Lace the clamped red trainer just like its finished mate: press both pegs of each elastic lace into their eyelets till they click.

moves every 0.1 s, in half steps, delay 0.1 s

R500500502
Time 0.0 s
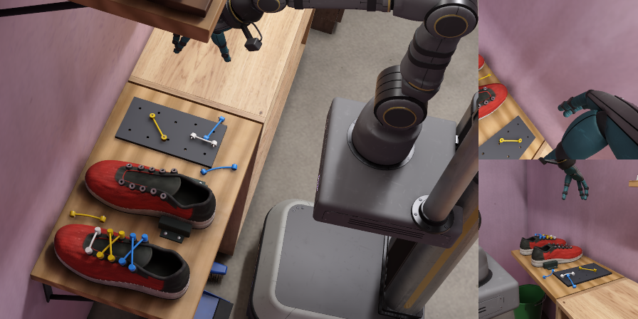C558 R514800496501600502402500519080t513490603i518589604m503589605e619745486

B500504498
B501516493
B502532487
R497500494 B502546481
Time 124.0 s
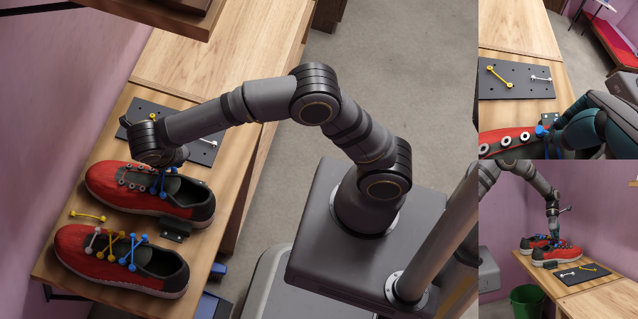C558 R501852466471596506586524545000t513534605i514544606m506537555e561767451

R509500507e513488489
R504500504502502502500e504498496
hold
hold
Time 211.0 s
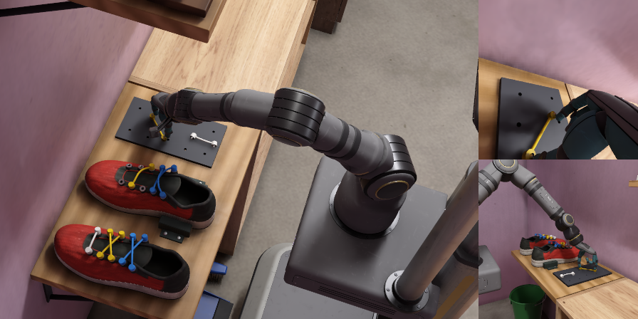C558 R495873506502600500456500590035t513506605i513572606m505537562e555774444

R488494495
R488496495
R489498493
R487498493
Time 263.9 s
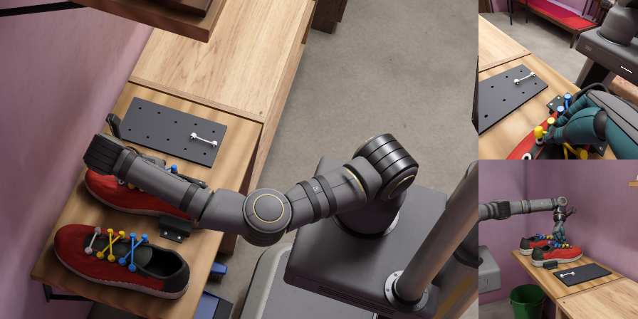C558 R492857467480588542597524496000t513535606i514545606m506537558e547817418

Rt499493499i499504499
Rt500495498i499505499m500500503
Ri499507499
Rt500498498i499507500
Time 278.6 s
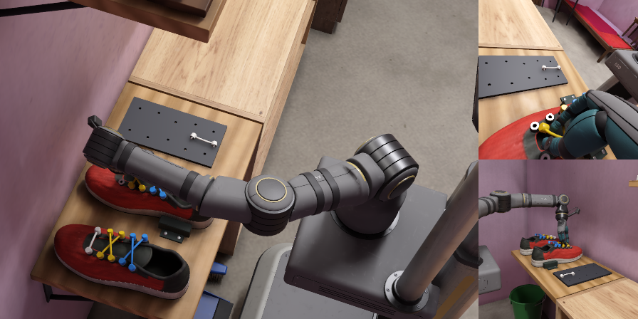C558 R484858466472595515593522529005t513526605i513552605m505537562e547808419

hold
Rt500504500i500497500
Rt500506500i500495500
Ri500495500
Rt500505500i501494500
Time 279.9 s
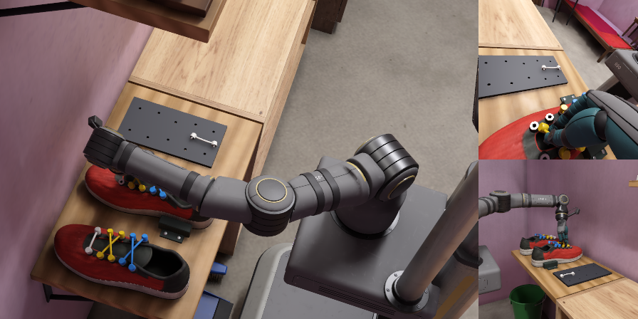C558 R484858466472595515593523529000t513534606i514547606m505537562e547808419

Rm500500498
Rm500500498
R500498502i501492498
R502490502502508500500
R506482501506516503500
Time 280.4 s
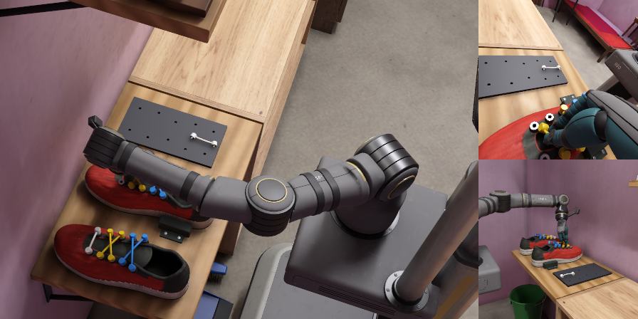C558 R484858466472595515593523529000t513533606i513546606m505537558e547808419

R512482503512530505500
R516486503516540505500
R516494505520546504500
R516500505520546504500
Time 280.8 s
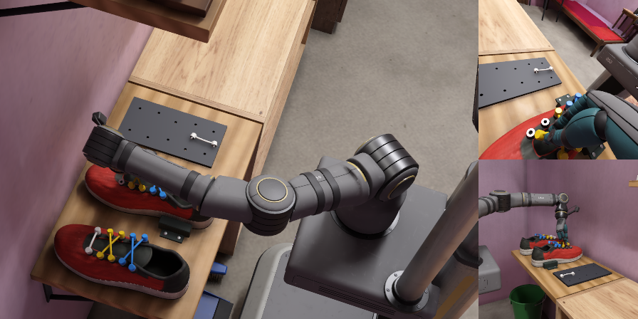C558 R486855466473593524596523517000t513534606i513546606m505537558e547808419

R514502505518544502500
R512504505516538501500
R508502505510526499500
hold
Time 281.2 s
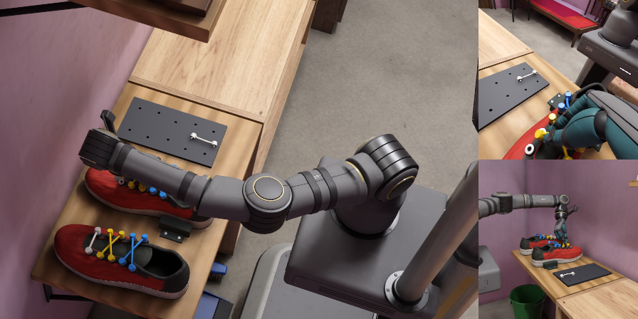C558 R489855467480589540597524495000t513534606i513546606m505537558e546810421

hold
hold
hold
R499498506
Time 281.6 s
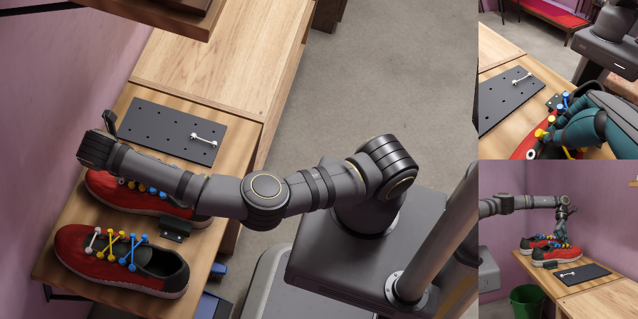C558 R490855467483588544597524490000t513534606i513546606m505537558e545810423

R499498508
R499498510
R501500508
R502502504
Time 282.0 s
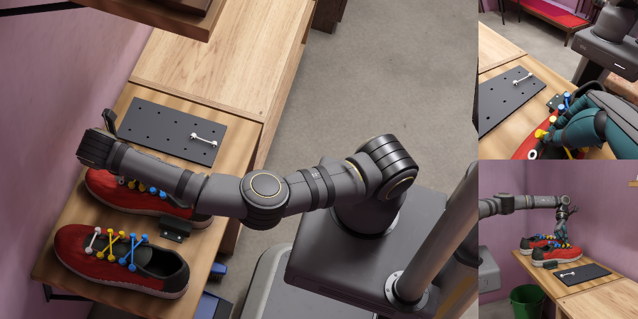C558 R490855468483588544597524490000t513534606i513546606m505537558e545810423

R502506502
R502506500500500502500
R502506500500498502500
hold
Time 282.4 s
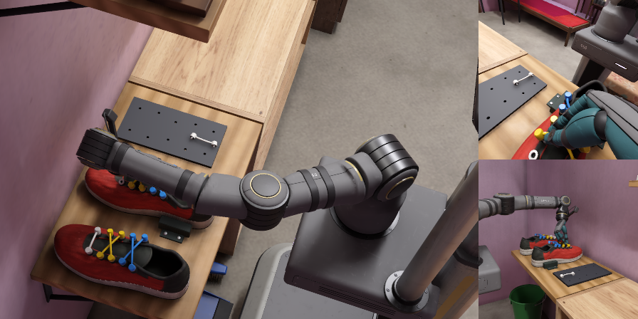C558 R490856468483588544597524490000t513534606i513546606m505537558e545810423

hold
R500500500
hold
hold
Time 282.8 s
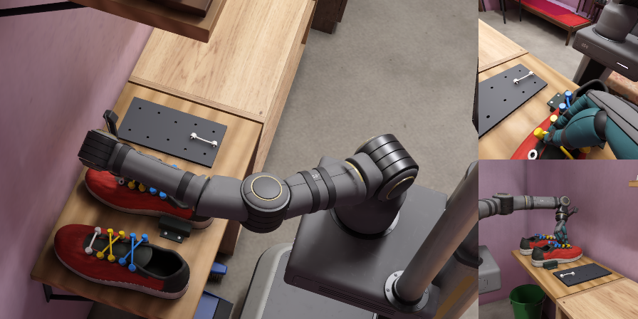C558 R490857468482588543596525491000t513534606i513546606m505537558e545810422

hold
hold
R500496502
R502492504
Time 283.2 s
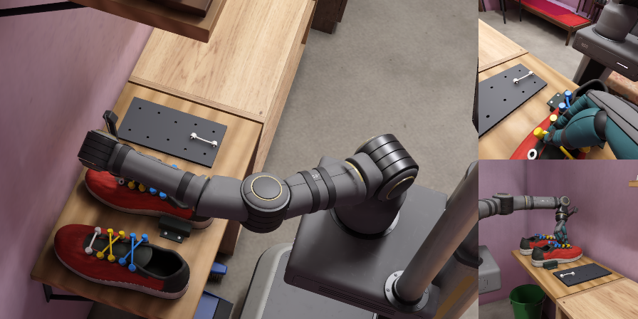C558 R490857468482588543596525491000t513534606i513546606m505537558e545811422

R504492504
R506494503
R504498500
R502502500e498510498
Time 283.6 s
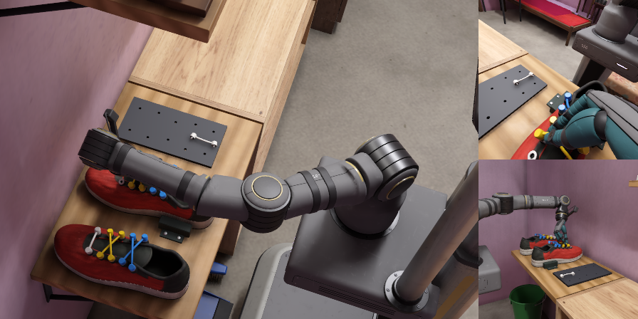C558 R490856468482588543596525491000t513534606i513546606m505537558e546810422

R502506500
R502506500
R502504500
hold
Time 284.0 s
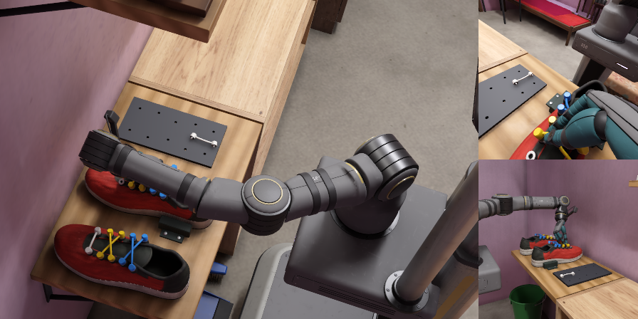C558 R490856467482588543596525491000t513534606i513546606m505537558e546811421

hold
hold
R502502500
R502502498
R504504498500498500500
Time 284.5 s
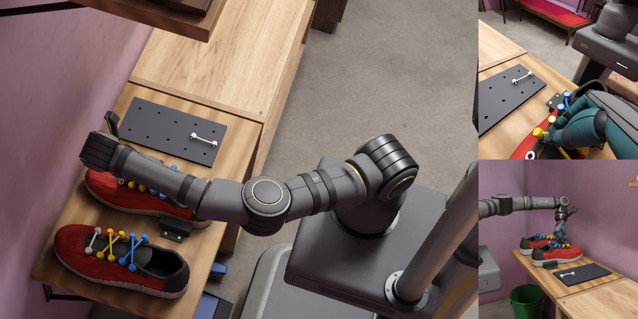C558 R491857467482588543596525491000t513534606i513546606m505537558e546811421

R506502499
R506502499
R506500499500498500500
R506500499
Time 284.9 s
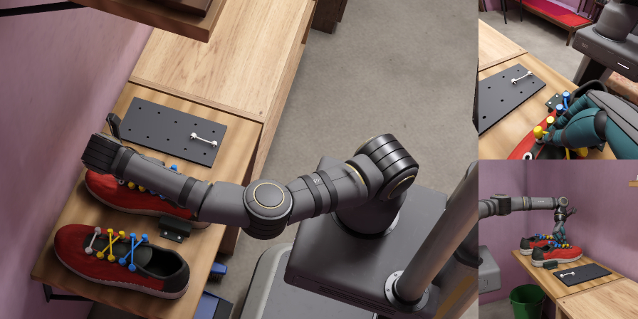C558 R491857467481588543597525492000t513534606i513546606m505537558e546812419

R506500499
hold
hold
hold
